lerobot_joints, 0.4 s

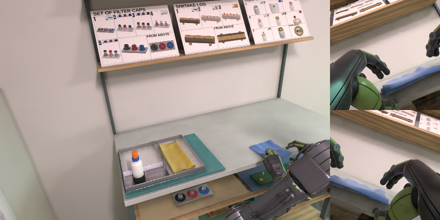R joints -9 39 -45 119 -95 -38 125, 398 -95 13, 80 38 -46, 50 -1 87, 45, tips 15 17 124, 23 77 125, 6 77 125, -10 40 66, -22 39 59. L joints 20 38 -81 115 -80 -62 116, 400 26 12, 79 -40 -46, -50 1 -87, 46, tips 15 -17 124, 23 -77 125, 6 -77 125, -10 -40 66, -21 -39 60. Torso joints 409. Base. Camera -248 731 699, 88 -26 -41, -32 -94 -9
{"right_j1.pos": -9.5, "right_j2.pos": 38.6, "right_j3.pos": -45.0, "right_j4.pos": 118.7, "right_j5.pos": -94.9, "right_j6.pos": -37.6, "right_j7.pos": 124.6, "right_grip.pos": 47, "right_thumb_x.pos": 15.0, "right_thumb_y.pos": 16.8, "right_thumb_z.pos": 124.5, "right_index_x.pos": 23.3, "right_index_y.pos": 76.9, "right_index_z.pos": 125.4, "right_middle_x.pos": 6.2, "right_middle_y.pos": 77.0, "right_middle_z.pos": 125.4, "right_ring_x.pos": -9.9, "right_ring_y.pos": 40.1, "right_ring_z.pos": 66.0, "right_little_x.pos": -21.6, "right_little_y.pos": 39.0, "right_little_z.pos": 59.4, "left_j1.pos": 19.7, "left_j2.pos": 37.7, "left_j3.pos": -81.2, "left_j4.pos": 115.3, "left_j5.pos": -79.7, "left_j6.pos": -61.6, "left_j7.pos": 116.0, "left_grip.pos": 48, "left_thumb_x.pos": 15.0, "left_thumb_y.pos": -16.5, "left_thumb_z.pos": 124.5, "left_index_x.pos": 23.3, "left_index_y.pos": -77.0, "left_index_z.pos": 125.5, "left_middle_x.pos": 5.9, "left_middle_y.pos": -77.3, "left_middle_z.pos": 125.3, "left_ring_x.pos": -9.7, "left_ring_y.pos": -40.4, "left_ring_z.pos": 66.4, "left_little_x.pos": -20.8, "left_little_y.pos": -39.0, "left_little_z.pos": 59.9, "t1.pos": 409.3, "forward.pos": 0.0, "left.pos": 0.0, "turn_left.pos": 0.0}

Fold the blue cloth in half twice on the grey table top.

{"right_j1.pos": -7.9, "right_j2.pos": 37.2, "right_j3.pos": -45.0, "right_j4.pos": 117.2, "right_j5.pos": -94.2, "right_j6.pos": -36.7, "right_j7.pos": 124.0, "right_grip.pos": 47, "right_thumb_x.pos": 15.1, "right_thumb_y.pos": 16.5, "right_thumb_z.pos": 124.5, "right_index_x.pos": 23.3, "right_index_y.pos": 77.1, "right_index_z.pos": 125.4, "right_middle_x.pos": 6.1, "right_middle_y.pos": 77.2, "right_middle_z.pos": 125.4, "right_ring_x.pos": -9.9, "right_ring_y.pos": 40.2, "right_ring_z.pos": 66.6, "right_little_x.pos": -21.5, "right_little_y.pos": 39.0, "right_little_z.pos": 59.4, "left_j1.pos": 21.5, "left_j2.pos": 36.6, "left_j3.pos": -81.6, "left_j4.pos": 113.6, "left_j5.pos": -78.6, "left_j6.pos": -61.4, "left_j7.pos": 116.4, "left_grip.pos": 48, "left_thumb_x.pos": 15.1, "left_thumb_y.pos": -16.3, "left_thumb_z.pos": 124.5, "left_index_x.pos": 23.4, "left_index_y.pos": -77.5, "left_index_z.pos": 125.5, "left_middle_x.pos": 5.9, "left_middle_y.pos": -77.4, "left_middle_z.pos": 125.2, "left_ring_x.pos": -9.7, "left_ring_y.pos": -40.4, "left_ring_z.pos": 66.5, "left_little_x.pos": -21.4, "left_little_y.pos": -38.4, "left_little_z.pos": 59.5, "t1.pos": 410.2, "forward.pos": -0.1, "left.pos": 0.0, "turn_left.pos": 0.0}
